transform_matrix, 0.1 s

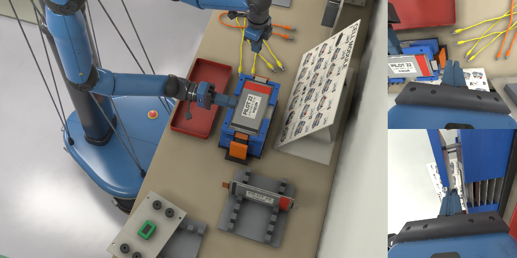R 511 -84 114, 100 -1 0, 0 0 -100, 2. L 536 100 198, 5 -1 -100, 27 96 0, 4. Base. Camera 704 -1035 1677, -16 46 -87, 95 31 -2
right matrix: -0.010 -0.003 1.000 0.511 -1.000 0.004 -0.010 -0.084 -0.004 -1.000 -0.003 0.114; gripper: 0.002
left matrix: -0.962 0.270 0.051 0.536 0.269 0.963 -0.012 0.100 -0.052 0.003 -0.999 0.198; gripper: 0.004
base: 0.000 0.000 0.000

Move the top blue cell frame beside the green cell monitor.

right matrix: -0.010 0.019 1.000 0.510 -1.000 0.004 -0.010 -0.084 -0.004 -1.000 0.019 0.132; gripper: 0.000
left matrix: -0.962 0.270 0.051 0.535 0.269 0.963 -0.012 0.100 -0.052 0.003 -0.999 0.198; gripper: 0.007
